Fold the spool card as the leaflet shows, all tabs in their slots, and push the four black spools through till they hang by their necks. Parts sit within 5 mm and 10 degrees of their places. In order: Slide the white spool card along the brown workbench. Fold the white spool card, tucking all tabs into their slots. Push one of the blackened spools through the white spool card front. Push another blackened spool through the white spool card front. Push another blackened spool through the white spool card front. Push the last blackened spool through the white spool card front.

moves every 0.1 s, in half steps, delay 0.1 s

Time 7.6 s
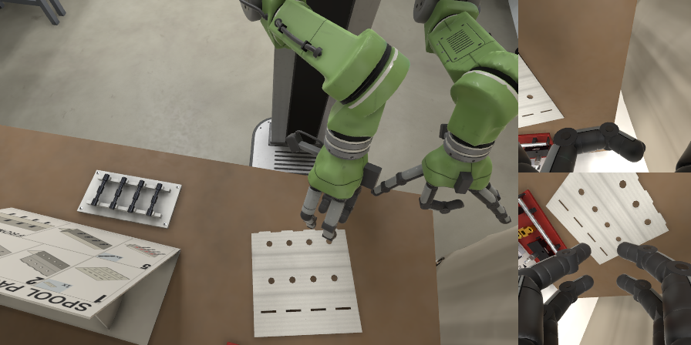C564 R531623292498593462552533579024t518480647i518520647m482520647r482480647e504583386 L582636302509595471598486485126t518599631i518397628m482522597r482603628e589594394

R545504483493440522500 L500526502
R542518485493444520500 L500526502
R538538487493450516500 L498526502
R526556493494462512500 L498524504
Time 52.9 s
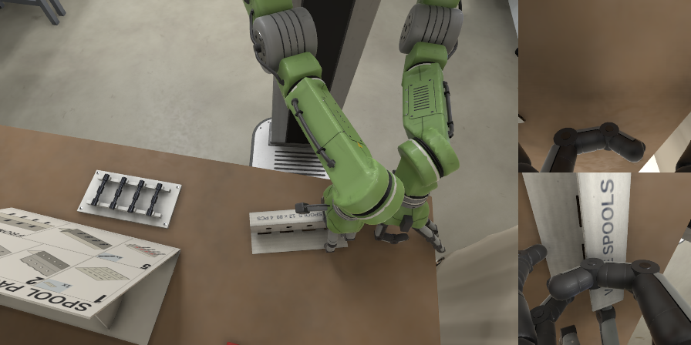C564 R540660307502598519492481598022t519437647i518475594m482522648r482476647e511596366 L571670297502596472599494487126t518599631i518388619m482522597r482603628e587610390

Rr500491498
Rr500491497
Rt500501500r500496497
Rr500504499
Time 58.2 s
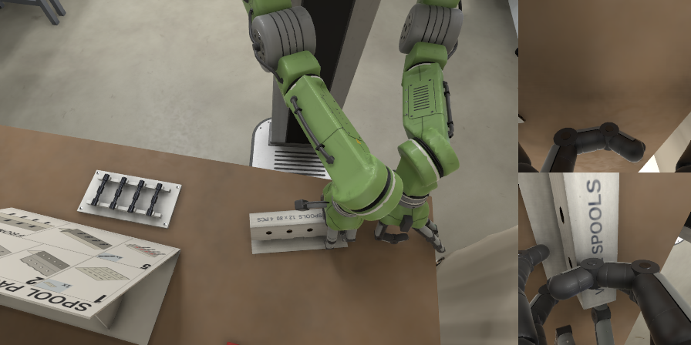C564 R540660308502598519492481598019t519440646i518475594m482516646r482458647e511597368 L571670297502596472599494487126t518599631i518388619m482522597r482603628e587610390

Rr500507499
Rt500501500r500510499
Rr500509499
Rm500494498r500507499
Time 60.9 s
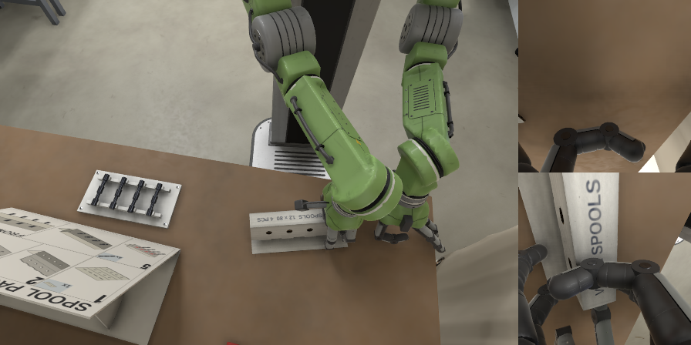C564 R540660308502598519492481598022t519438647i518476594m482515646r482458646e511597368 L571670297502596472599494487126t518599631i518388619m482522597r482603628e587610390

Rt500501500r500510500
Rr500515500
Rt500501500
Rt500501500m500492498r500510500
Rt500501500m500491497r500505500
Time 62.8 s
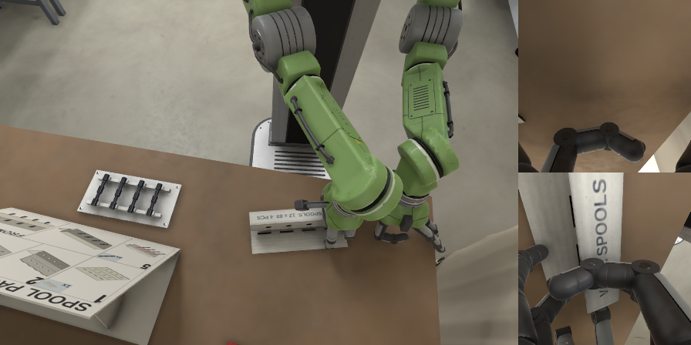C564 R540660308502598519492481598020t519439646i518476594m482516647r482473646e511597368 L571670297502596472599494487126t518599631i518388619m482522597r482603628e587610390

hold
Rt500498500m500499500r500492500
Rr500488499
Rt500499500m500499500r500486499
Rr500490499
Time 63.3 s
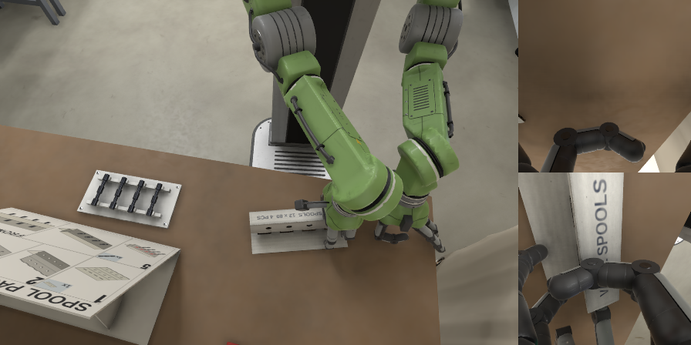C564 R540660308502598519492481598022t519438646i518476594m482518648r482466646e511597368 L571670297502596472599494487126t518599631i518388619m482522597r482603628e587610390

Rt500501500r500499500
Rr500509501
hold
hold
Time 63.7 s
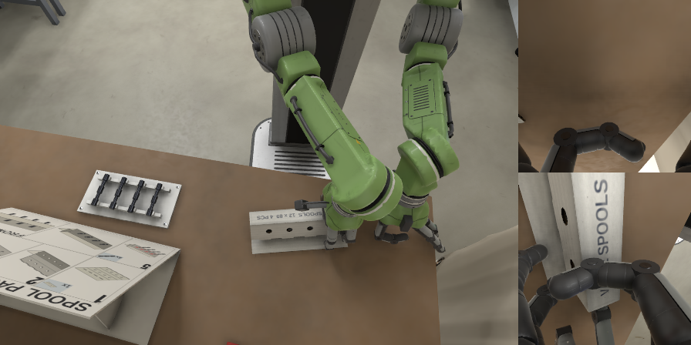C564 R540660308502598519492481598021t519438646i518476594m482519648r482459645e511597368 L571670297502596472599494487126t518599631i518388619m482522597r482603628e587610390

hold
Rt500501500r500506500
Rr500510500
Rt500501500r500514500
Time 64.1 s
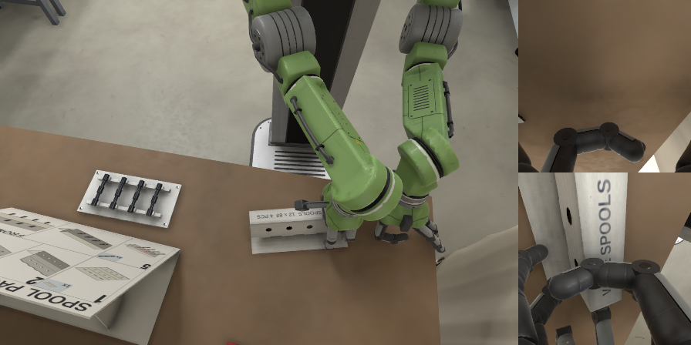C564 R540660308502598519492481598021t519439646i518476594m482519648r482463646e511597368 L571670297502596472599494487126t518599631i518388619m482522597r482603628e587610390

Rt500501500r500514500
Rr500515499
Rt500501500r500514498
hold
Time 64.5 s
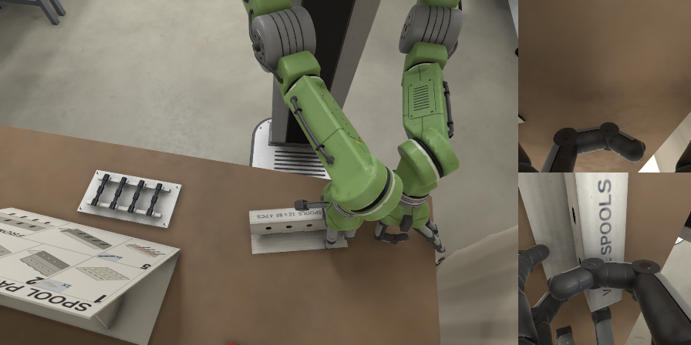C564 R540660308502598519492481598020t519440646i518476595m482520648r482469648e511597368 L571670297502596472599494487126t518599631i518388619m482522597r482603628e587610390

hold
hold
R500502496
R500504494
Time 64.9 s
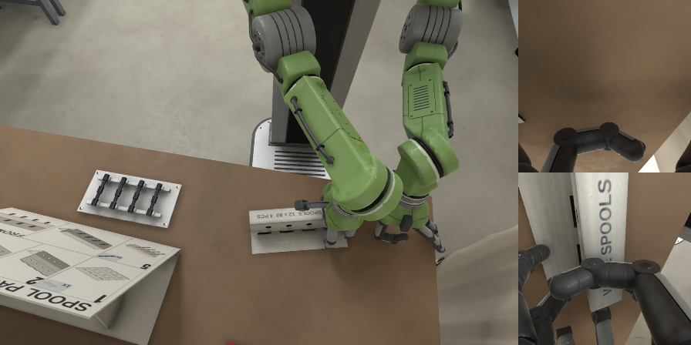C564 R540660308502598519492481598019t519440646i518476595m482520648r482472648e511597368 L571670297502596472599494487126t518599631i518388619m482522597r482603628e587610390

R498508496
R498510498
hold
hold
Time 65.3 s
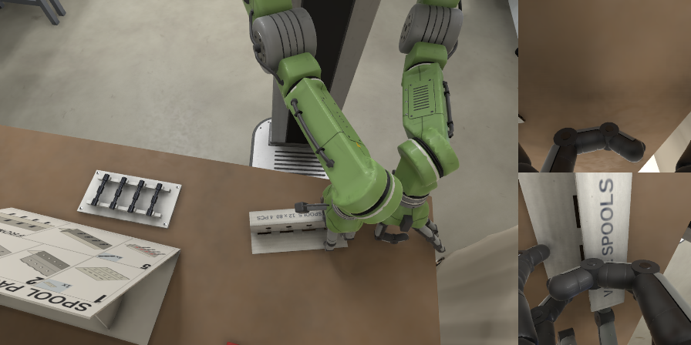C564 R540661308502598519492481598019t519440646i518476594m482521648r482474647e511597367 L571670297502596472599494487126t518599631i518388619m482522597r482603628e587610390

hold
hold
R498506500
R498508498
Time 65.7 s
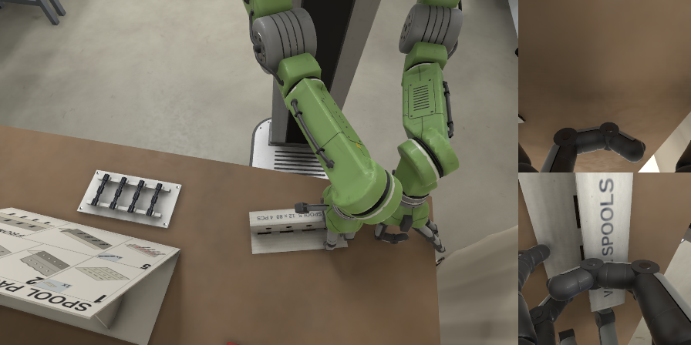C564 R540662307502598519492481598019t519440646i518475594m482521648r482475647e511597367 L571670297502596472599494487126t518599631i518388619m482522597r482603628e587610390

Rt500498500r500490499
Rr500489498
Rt500499500r500489498
Rr500494500
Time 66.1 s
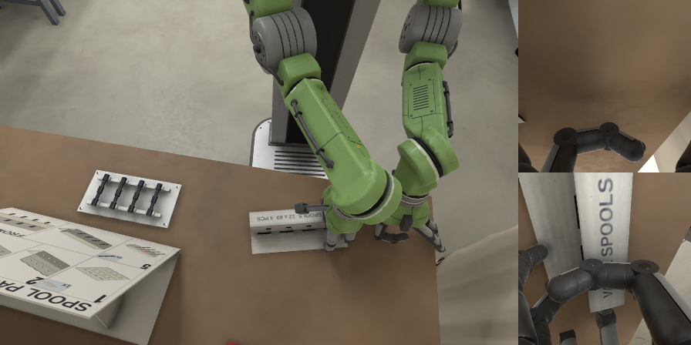C564 R541662307502598519492481598021t519438646i518475593m482521648r482467646e511597367 L571670297503596472599494487126t518599631i518388619m482522597r482603628e587610390

Rt500501500r500497501
Rr500499501
Rt500501500
Rt500501500r500501500
hold
Rt500501500
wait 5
R498504498
hold
R498502500
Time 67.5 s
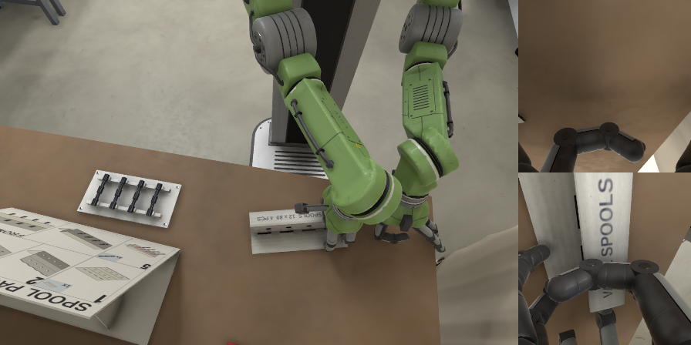C564 R541662307502598519492481598019t519441646i518475593m482521648r482464646e511597367 L571670297503596472599494487126t518599631i518388619m482522597r482603628e587610390

hold
Rt500499500
Rr500502501
Rr500503501
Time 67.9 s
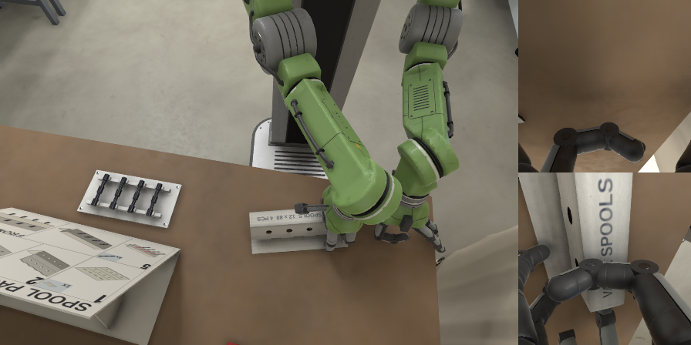C564 R541662307502598519492481598019t519440646i518475593m482521648r482463646e511597367 L571670297502596472599494487126t518599631i518388619m482522597r482603628e587610390

Rr500504501
R498504498t500501500r500505500
R498506496r500505499
hold
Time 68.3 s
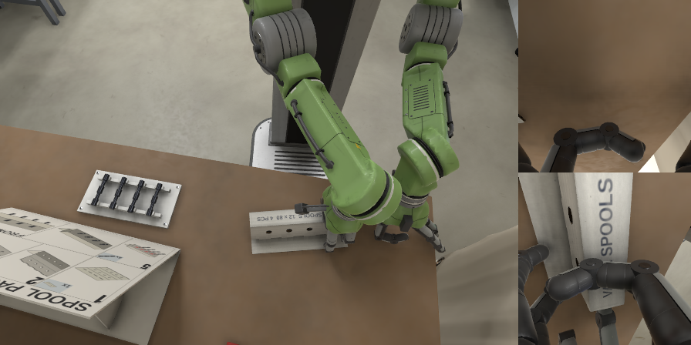C564 R541662307502598519492481598019t519440646i518475594m482521648r482464647e511597367 L571670297502596472599494487126t518599631i518388619m482522597r482603628e587610390

Rr500499499
R498506500r500498499
Rt500498500r500498499
Rr500508500
